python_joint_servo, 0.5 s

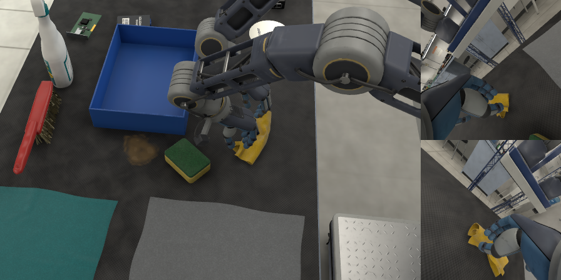R joints 16 66 22 78 -11 76 -158, 663 -150 58, 0 -1 -100, -97 26 0, 15, tips 13 26 104, 18 53 105, 4 54 105, -11 54 102. L joints -10 66 5 65 12 82 -156, 691 -13 87, 0 1 -100, 96 26 0, 18, tips 12 -24 105, 18 -54 105, 4 -55 105, -11 -55 102. Torso joints 666. Camera 698 624 953, 5 -59 -80, -99 -11 1
right.servo_j([0.275, 1.146, 0.378, 1.358, -0.195, 1.320, -2.762])
right.gripper.move(0.015)
right.move_thumb(0.013, 0.026, 0.104)
right.move_index(0.018, 0.053, 0.105)
right.move_middle(0.004, 0.054, 0.105)
right.move_ring(-0.011, 0.054, 0.102)
left.servo_j([-0.173, 1.153, 0.091, 1.138, 0.207, 1.433, -2.726])
left.gripper.move(0.018)
left.move_thumb(0.012, -0.024, 0.105)
left.move_index(0.018, -0.054, 0.105)
left.move_middle(0.004, -0.055, 0.105)
left.move_ring(-0.011, -0.055, 0.102)
torso.move(0.666)

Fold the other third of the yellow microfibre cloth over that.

right.servo_j([0.274, 1.161, 0.377, 1.350, -0.193, 1.313, -2.757])
right.move_thumb(0.013, 0.026, 0.105)
right.move_middle(0.003, 0.053, 0.105)
left.servo_j([-0.233, 1.269, 0.108, 0.999, 0.155, 1.466, -2.756])
left.gripper.move(0.017)
left.move_thumb(0.013, -0.024, 0.105)
